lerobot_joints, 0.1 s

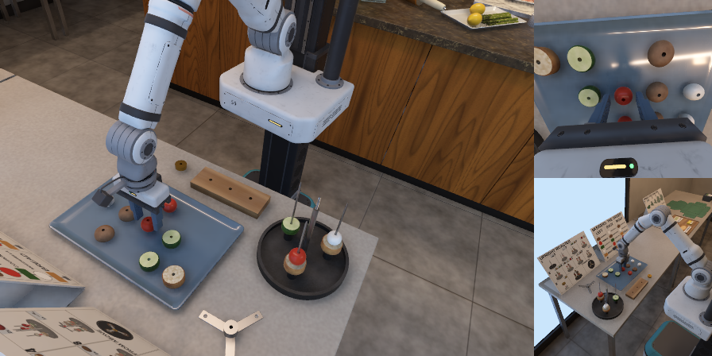R joints -7 46 99 0 35 1, 614 69 39, 0 0 -100, 11 -99 0, 46. Torso joints 522. Base. Camera 931 534 708, -63 -35 -70, -57 82 10
{"j1.pos": -7.0, "j2.pos": 46.0, "j3.pos": 98.8, "j4.pos": 0.4, "j5.pos": 35.3, "j6.pos": 0.6, "grip.pos": 41, "t1.pos": 522.3, "forward.pos": 0.0, "left.pos": 0.0, "turn_left.pos": 0.0}

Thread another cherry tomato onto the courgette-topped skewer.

{"j1.pos": -7.0, "j2.pos": 47.4, "j3.pos": 98.8, "j4.pos": 0.2, "j5.pos": 33.7, "j6.pos": 0.6, "grip.pos": 41, "t1.pos": 522.4, "forward.pos": 0.2, "left.pos": 0.0, "turn_left.pos": 0.0}
